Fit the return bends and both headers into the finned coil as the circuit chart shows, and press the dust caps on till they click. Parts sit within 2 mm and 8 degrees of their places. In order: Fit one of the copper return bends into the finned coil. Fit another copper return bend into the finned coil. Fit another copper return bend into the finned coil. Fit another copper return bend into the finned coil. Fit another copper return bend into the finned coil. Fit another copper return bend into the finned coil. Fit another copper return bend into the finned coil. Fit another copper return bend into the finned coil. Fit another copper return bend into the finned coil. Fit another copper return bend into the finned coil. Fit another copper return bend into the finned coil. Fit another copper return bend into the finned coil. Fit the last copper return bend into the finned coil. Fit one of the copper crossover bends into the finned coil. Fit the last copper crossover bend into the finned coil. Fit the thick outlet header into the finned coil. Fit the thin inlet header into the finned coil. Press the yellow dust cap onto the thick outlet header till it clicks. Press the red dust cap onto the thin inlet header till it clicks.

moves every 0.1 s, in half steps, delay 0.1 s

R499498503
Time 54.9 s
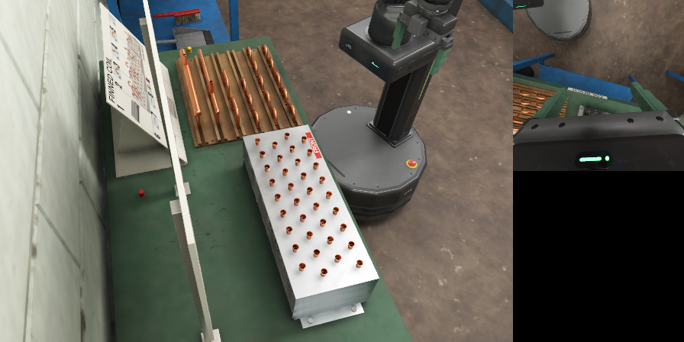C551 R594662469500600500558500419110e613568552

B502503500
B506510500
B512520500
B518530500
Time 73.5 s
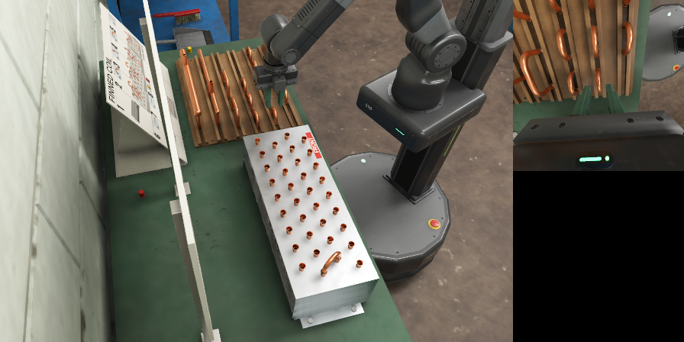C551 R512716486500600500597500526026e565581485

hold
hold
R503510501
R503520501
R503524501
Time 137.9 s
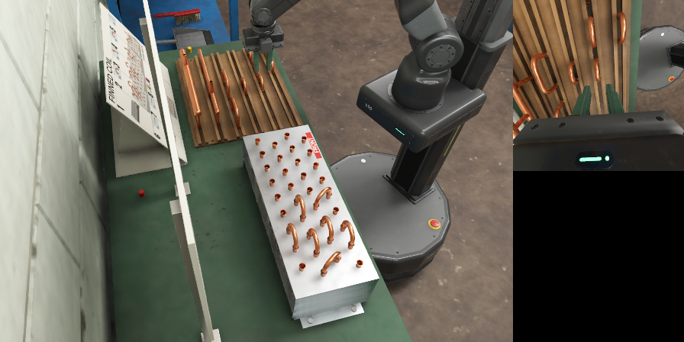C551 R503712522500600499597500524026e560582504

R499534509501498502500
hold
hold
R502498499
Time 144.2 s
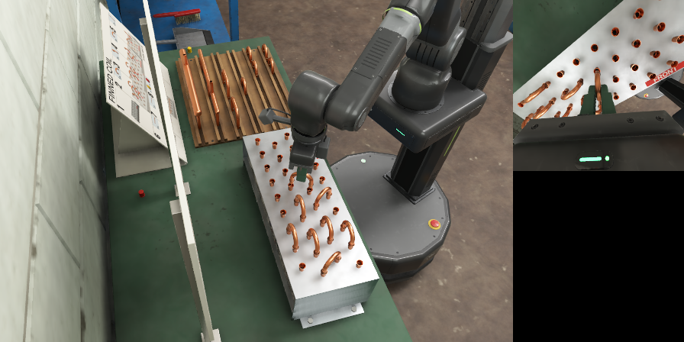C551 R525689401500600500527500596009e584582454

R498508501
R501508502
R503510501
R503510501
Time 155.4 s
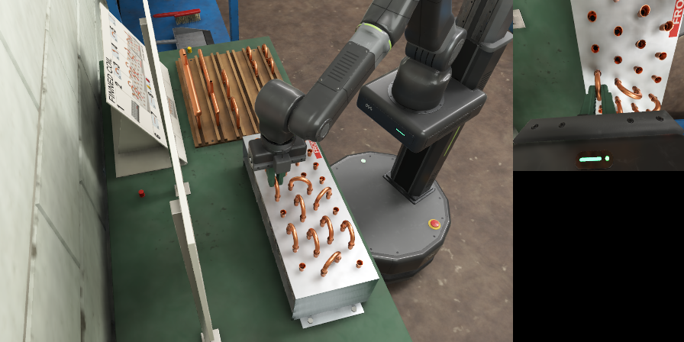C551 R510693400500600500597500526009e574590449

hold
hold
R501498502500500500517
hold
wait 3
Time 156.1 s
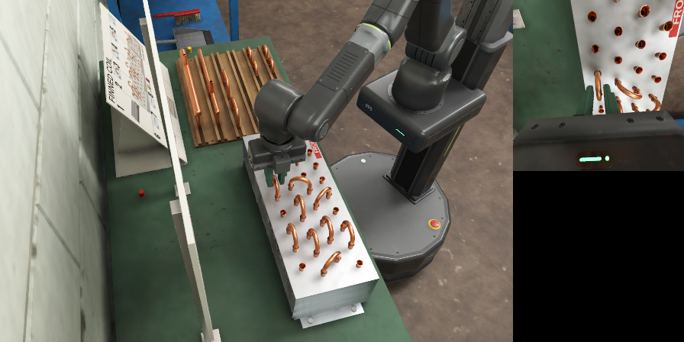C551 R510693400501600501597499526026e574590449

hold
R501492502
R501478504
R502466516
R501464540
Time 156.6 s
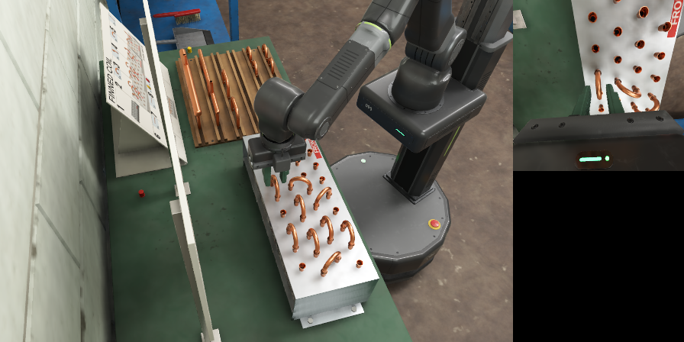C551 R510691400500600500597500526026e575588451

R502472565
R502490590499500498500
R501504606
R499508611
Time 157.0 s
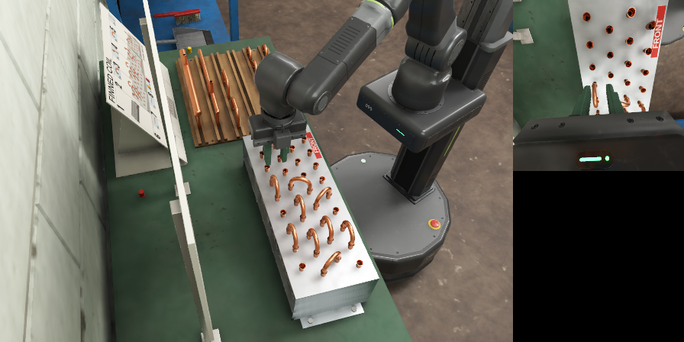C551 R510687415501600500597499526026e577581462

R501510610
R503512609
R503514609
R503516609
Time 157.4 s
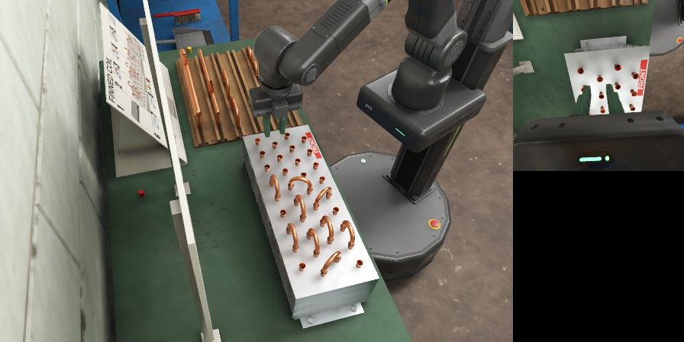C551 R510689439501600500597499526026e579577472

R503516609501500497500
R503516609
R500516608
R502514607
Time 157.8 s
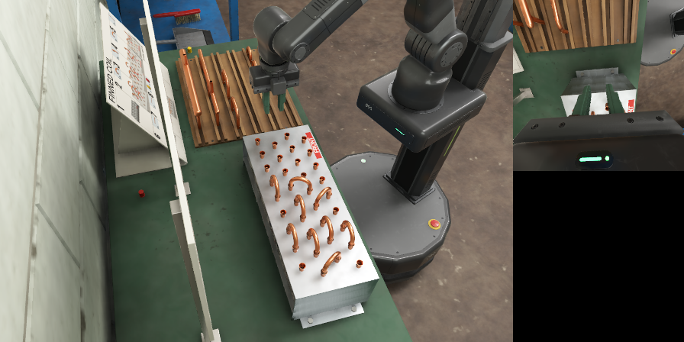C551 R511693460503600500597498526026e578575479

R503516609501500502500
R503516609
R502516607
R502516607
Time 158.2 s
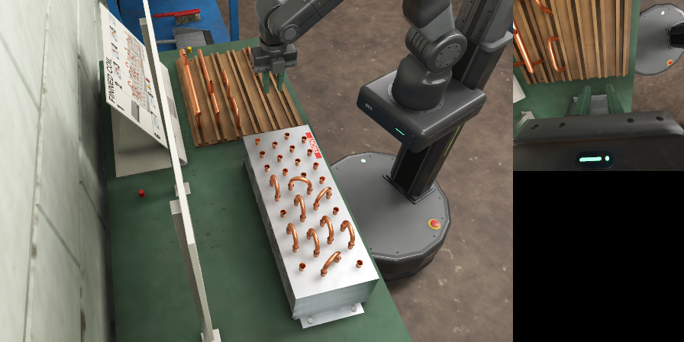C551 R511696483502600499597498526026e577574488

R503516609
R502516607
R502518607
R504520607503500501500
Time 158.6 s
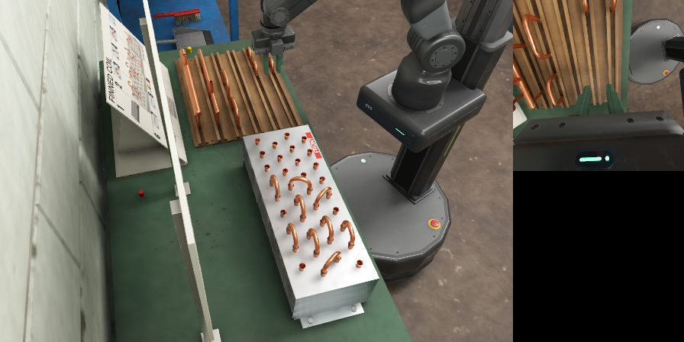C551 R511700506502600499597498526026e574575497

R504522607
R503522605
R502526601501500502500
R502534590
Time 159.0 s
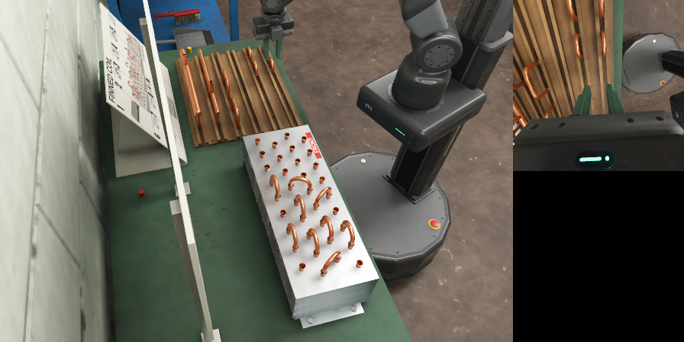C551 R512705529502600500597498526026e568577507

R501542570501500504500
R501544538
R503536514
R503518501
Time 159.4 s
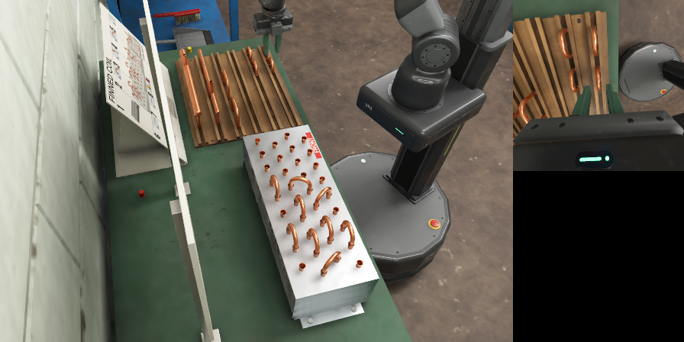C551 R512714545500600499597500526026e562582516

R502504499
hold
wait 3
R503498497
hold
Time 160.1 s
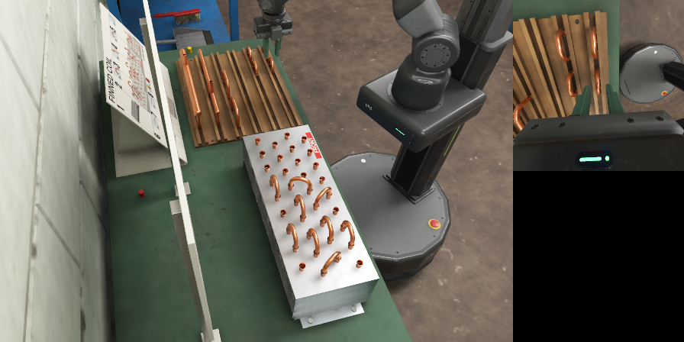C551 R512716545500600500597500526026e560583516

R501498497
hold
hold
R501510497
R501520497
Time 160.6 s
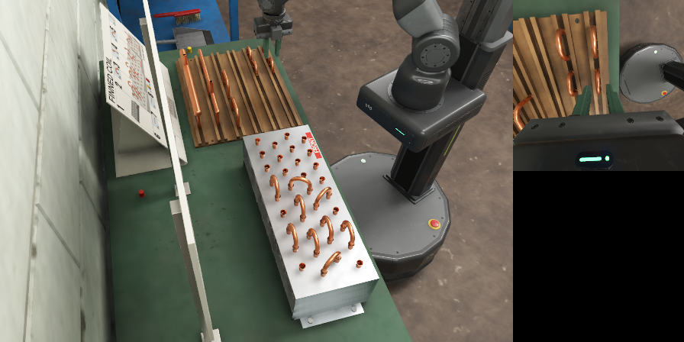C551 R512717545500600500597500526026e559584516

R501526497
R501522497500500500474
R502516499
R502508499
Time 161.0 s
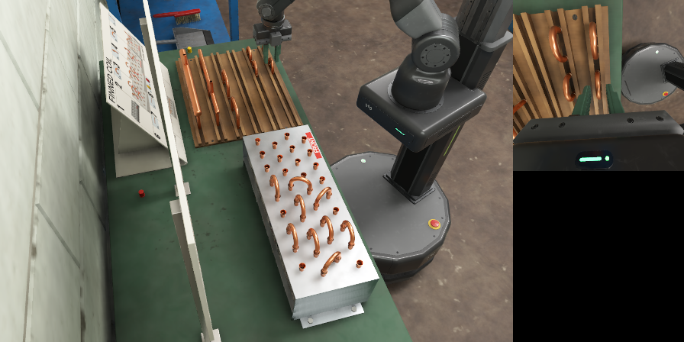C551 R512721544500600500597500526026e556586517

hold
hold
hold
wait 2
R502480499
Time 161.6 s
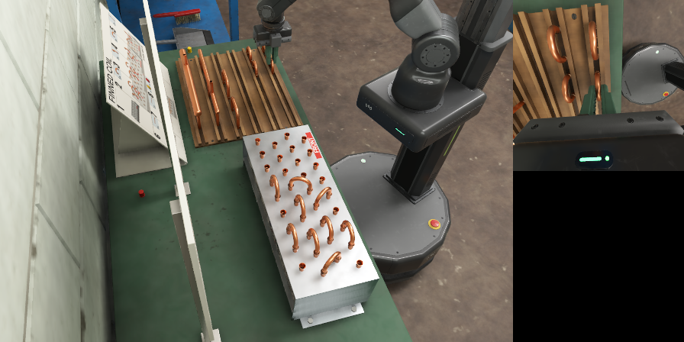C551 R512722544500600500597500526009e556586517

R501462496
R505446479500496500500
R508440457499490498500
R513448428501484497500
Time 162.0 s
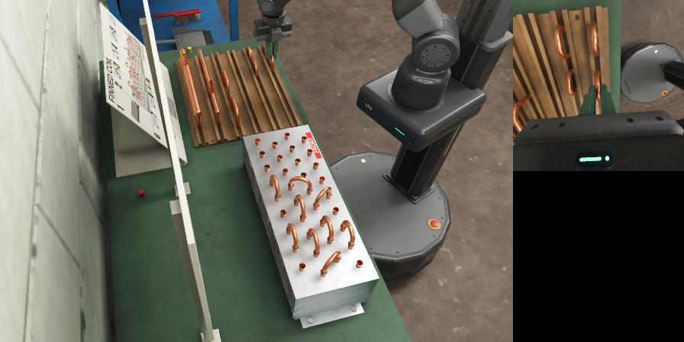C551 R512715543500600500596500527009e561583515

R516460407501480497500
R517468398499478498500
R517468398497476499500
R517472398497476499500
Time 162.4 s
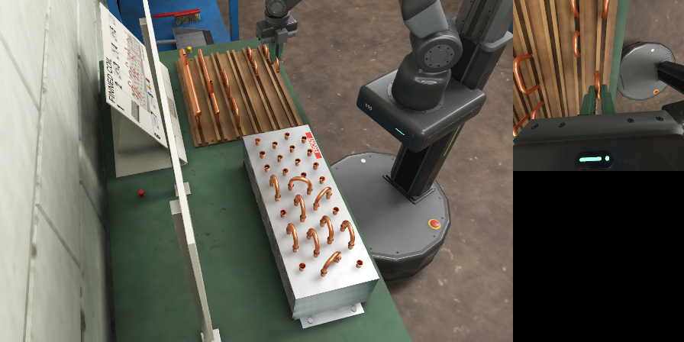C551 R515705522501600501591498542009e572575502

R518472396497478499500
R518474396497478499500
R518476396498478501500
R518476396498478501500
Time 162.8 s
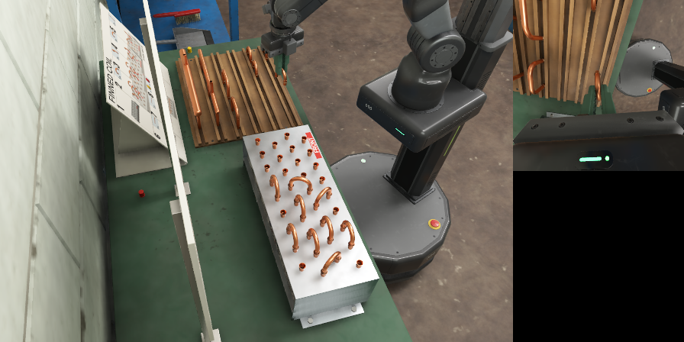C551 R518700500502600501582498557009e580572494

R518476396497476499500
R518476394497476499500
R518476394497478499500
R516476397498478501500
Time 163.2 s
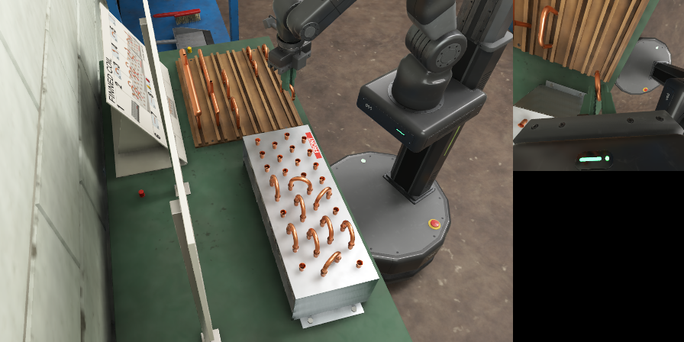C551 R522695477502600500571498570009e586571487

R516476397500478500500
R516476397500478500500
R518476396497476499500
R518476396497476499500
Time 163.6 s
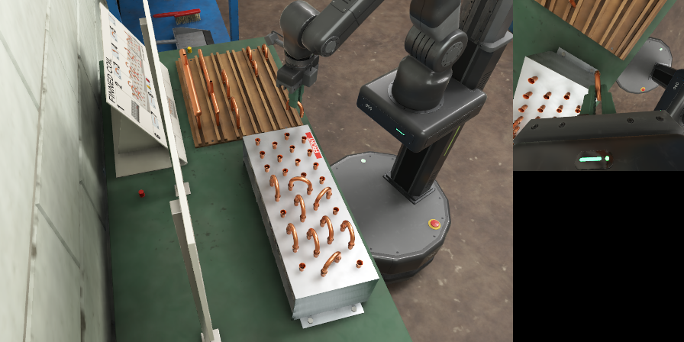C551 R525690458502600501560498580009e589571482

R516478397498478501500
R516480397498478501500
R518482396498478501500
R518484396498478501500
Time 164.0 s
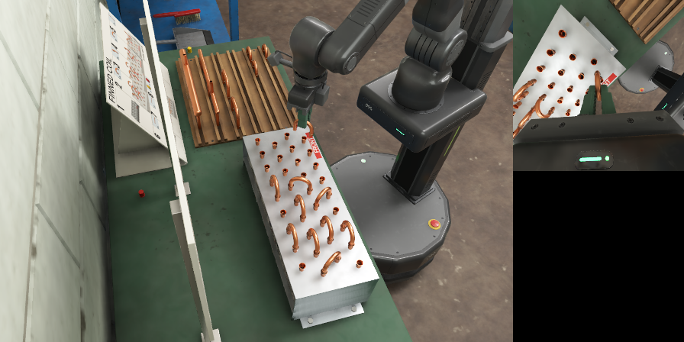C551 R529685433501600501544499590009e591572472

R517486398498478501500
R514498412498480501500
R511512430498484501500
R509528459498490501500
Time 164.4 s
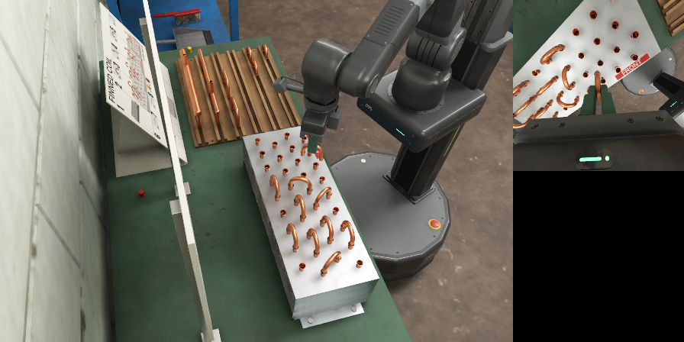C551 R532683414501600501531499595009e591575465

R505532483
R502522499
hold
hold
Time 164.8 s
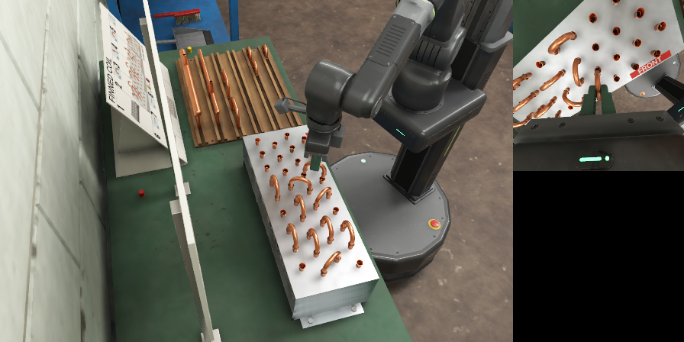C551 R533689408500600500527500596009e589578460

hold
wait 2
R499498504
R500498506
hold
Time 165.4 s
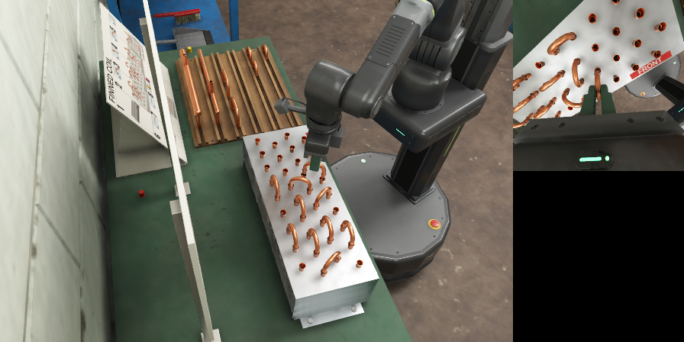C551 R533689408500600500527500596009e589578460

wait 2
R501500502
R501504502
R501508502
R501510502
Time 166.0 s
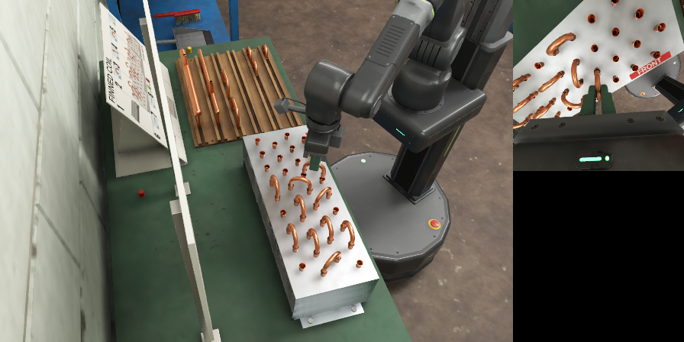C551 R533690409500600500527500596009e589578460

R501510502
R501510502
R503510501
R501510502
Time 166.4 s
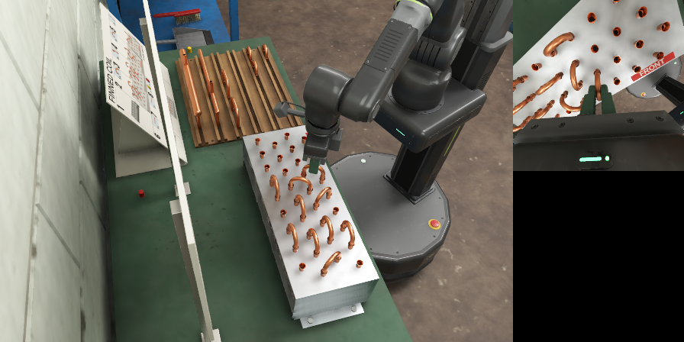C551 R533692408500600500527500596009e588579459

R501506502
hold
hold
R501502504500500500517
hold
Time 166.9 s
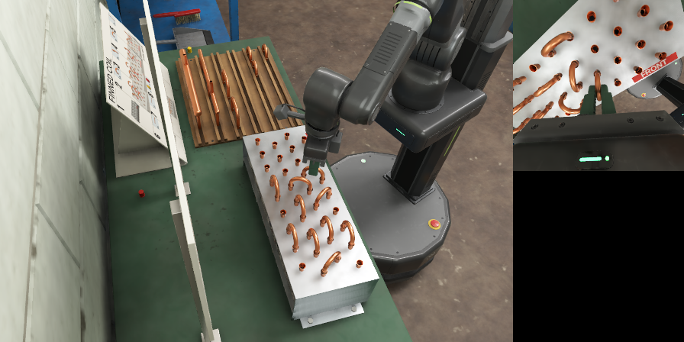C551 R533694408500600500527500596009e588579458

hold
hold
hold
hold
R501488502
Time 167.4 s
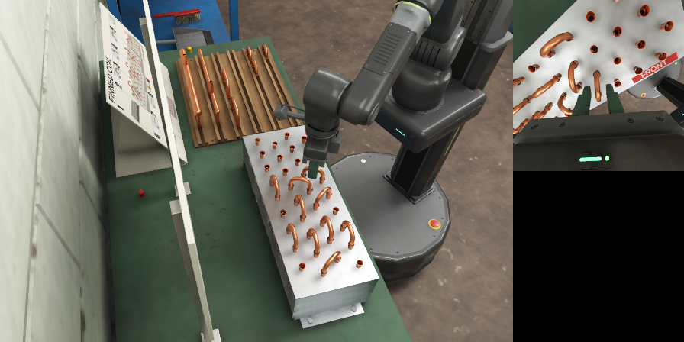C551 R533694409500600500527500596026e587579458

R501470502
R496458518498504501500
R488456544498510501500
R480468571499516498500
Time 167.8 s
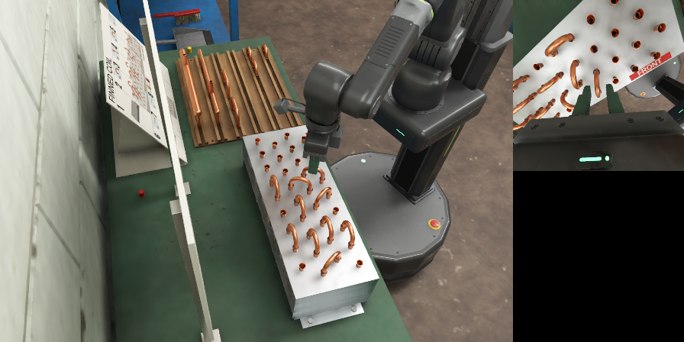C551 R532689410500600500528500596026e589577461

R476488593499522498500
R472504606500524500500
R471510610502524499500
R473514609502524499500
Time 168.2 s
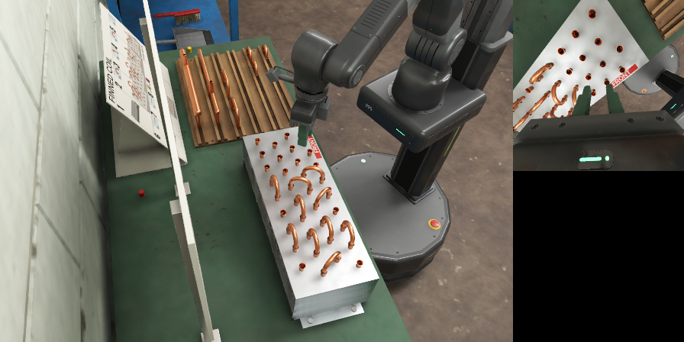C551 R527686428501600499542501591026e589573471

R473516609502524499500
R473518609502524499500
R473518609502524499500
R472518607503524501500
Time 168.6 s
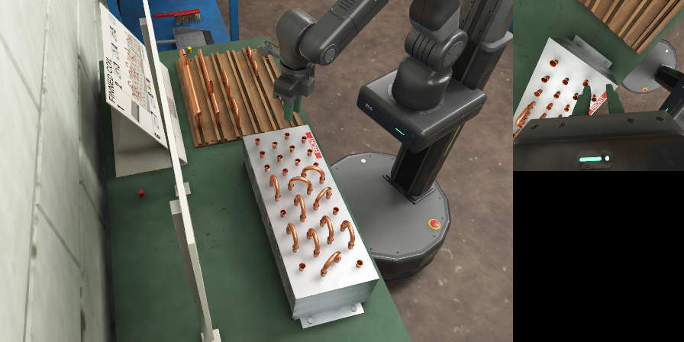C551 R521689452502600499557500582026e586572479

R474518607501524502500
R475520609502524499500
R473520609502524499500
R472520607503524501500
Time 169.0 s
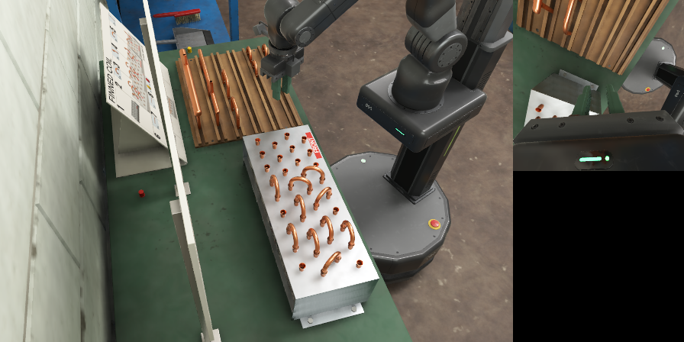C551 R515693475502600499571499570026e582572486

R474518607503524501500
R474520607503524501500
R472520607503524501500
R472520607503524501500
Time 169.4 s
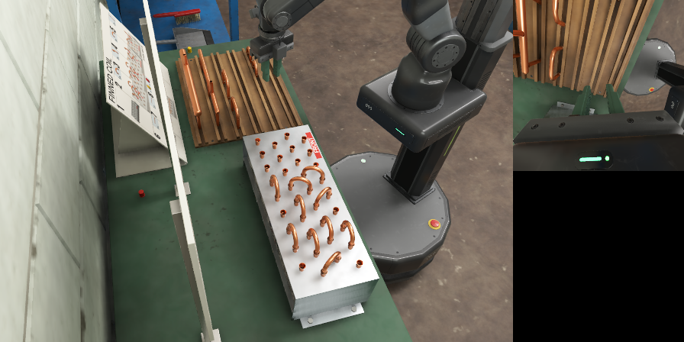C551 R508698501502600499584499554026e572575496

R472522607503524501500
R474524607501524502500
R473526605501524502500
R476532600503522501500
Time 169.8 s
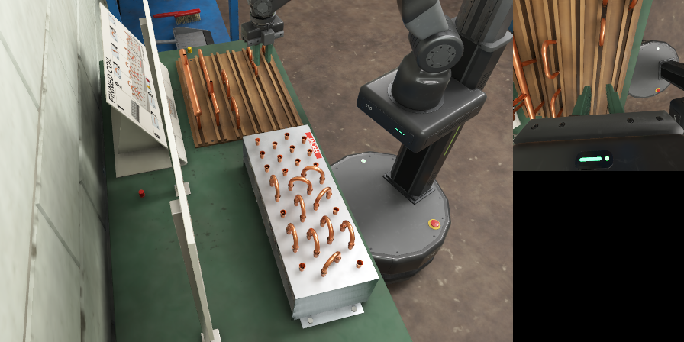C551 R502704524501600499592499538026e563580506

R478542588503520501500
R484546563501514502500
R494546532501508502500
R500534511
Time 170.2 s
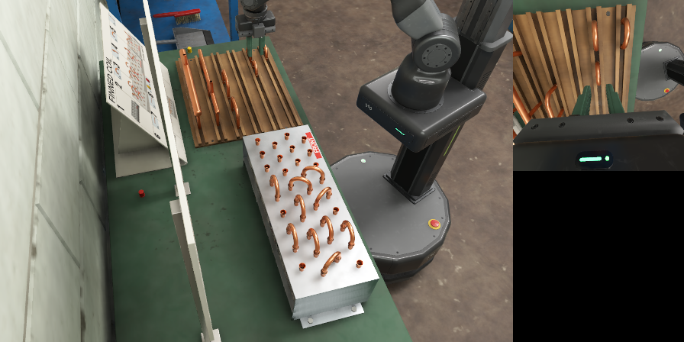C551 R498713541501600499597500526026e554587514

R503514501
hold
hold
hold
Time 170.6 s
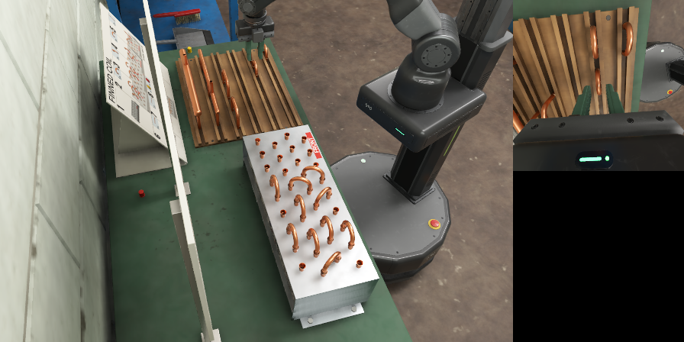C551 R498716541500600500597500526026e553588515

hold
R503498497
hold
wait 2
R502510499
